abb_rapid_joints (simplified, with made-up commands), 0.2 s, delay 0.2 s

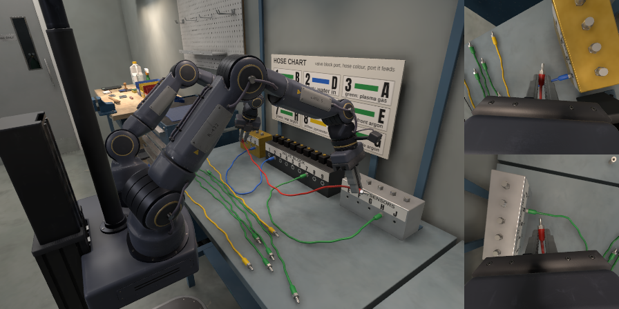R joints -14 46 -29 70 -21 59 77, 599 -333 140, 9 -33 -94, -96 -28 1, 12. L joints -7 53 -9 63 -37 75 80, 596 287 107, -8 38 -92, 89 -38 -24, 12. Torso joints 530. Base. Camera -25 -769 575, 43 81 -41, 87 -49 -7
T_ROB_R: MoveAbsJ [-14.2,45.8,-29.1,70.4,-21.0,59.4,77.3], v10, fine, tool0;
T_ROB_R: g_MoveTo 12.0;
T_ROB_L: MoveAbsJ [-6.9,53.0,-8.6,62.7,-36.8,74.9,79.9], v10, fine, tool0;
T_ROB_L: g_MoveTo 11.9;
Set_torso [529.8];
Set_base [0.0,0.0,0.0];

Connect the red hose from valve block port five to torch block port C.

T_ROB_R: MoveAbsJ [-21.8,43.9,-25.7,78.9,-24.6,53.0,72.4], v300, fine, tool0;
T_ROB_R: g_MoveTo 0.0;
T_ROB_L: MoveAbsJ [-6.8,46.4,-6.0,72.2,-39.7,66.3,70.5], v200, fine, tool0;
T_ROB_L: g_MoveTo 0.0;
Set_base [0.1,0.0,0.0];
